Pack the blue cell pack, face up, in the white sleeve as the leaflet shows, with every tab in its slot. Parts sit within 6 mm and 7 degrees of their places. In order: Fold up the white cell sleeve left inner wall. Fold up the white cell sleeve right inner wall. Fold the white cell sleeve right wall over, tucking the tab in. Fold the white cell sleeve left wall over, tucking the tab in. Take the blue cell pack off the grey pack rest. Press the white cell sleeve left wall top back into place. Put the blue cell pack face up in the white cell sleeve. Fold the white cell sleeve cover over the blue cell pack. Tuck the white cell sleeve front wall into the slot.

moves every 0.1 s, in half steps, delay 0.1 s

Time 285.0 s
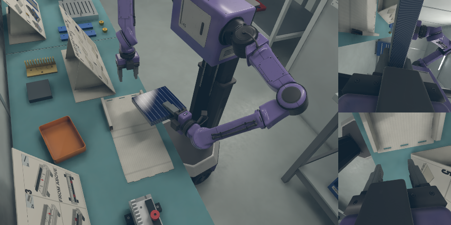C549 R472715488500600500407500463061e470598545 L511707440438512578495401511028e611652405

L438498507498508500500
L446498508498508502500
L449498511498510502500
L455500514494508501500
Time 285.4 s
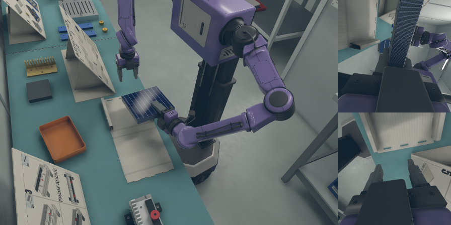C549 R472715488500600500407500463061e470598545 L501708441442515580494401514028e604654403

L458502517492506499500
L460506519492504499500
L462506522494504499500
L463510524494504499500e457516500
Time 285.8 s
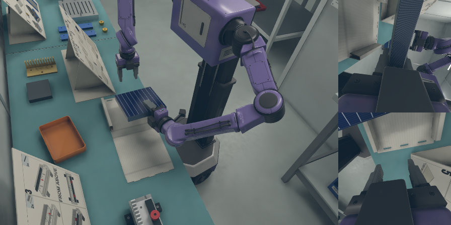C549 R472715488500600500407500463061e470598545 L493710443446521581492402520028e596656402

L465512526494504499500e461514501
L466512528494504499500e463510501
L470512529494504499500e463510501
L472510530494504499500e465508502
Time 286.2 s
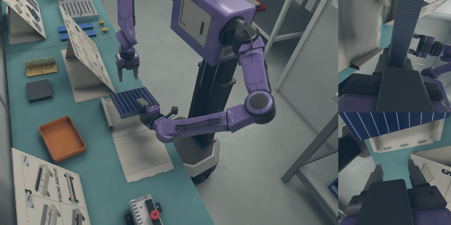C549 R472715488500600500407500463061e470597545 L486713448449528582489404526028e587658401

L475512528496504501500e465512504
L477510526496502501500e467512504
L480508523496502501500e471506503
L482506521e475506504
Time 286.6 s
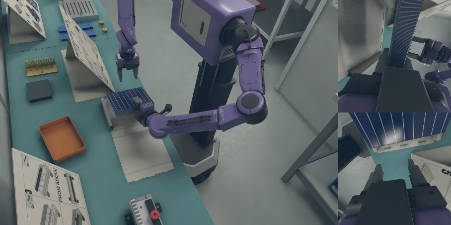C549 R472715488500600500407500463061e470597545 L481716452451532581488406531028e581659402

L486504520498502502500e477508504
L493502515e485508503
L499498508e496506501
Le502504500
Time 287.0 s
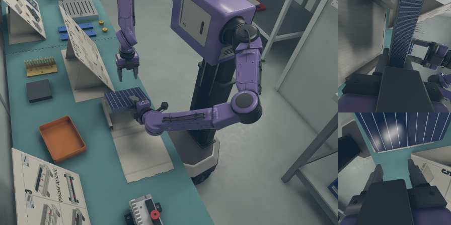C549 R472715488500600500407500463061e470597544 L479718455453535581488407533028e578659402

L502492500504500503500
hold
L502494500506500501500
L502494502
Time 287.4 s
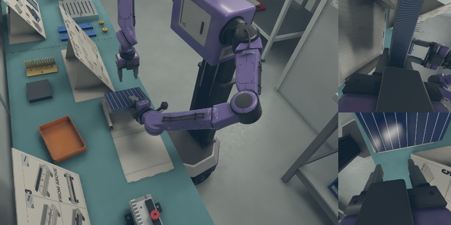C549 R472715488500600500407500463061e470597545 L478718455453535581488407533028e578659402

hold
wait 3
L504492503
hold
hold
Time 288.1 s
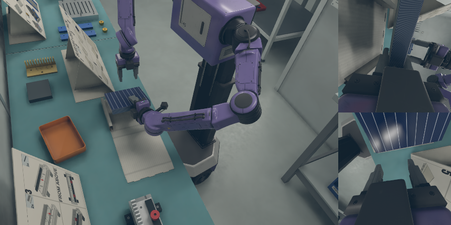C549 R472715488500600500407500463061e470597545 L479718455453534581487406532028e578659402

hold
L502494500
L502496500
L502500502
L501502504
L501504506
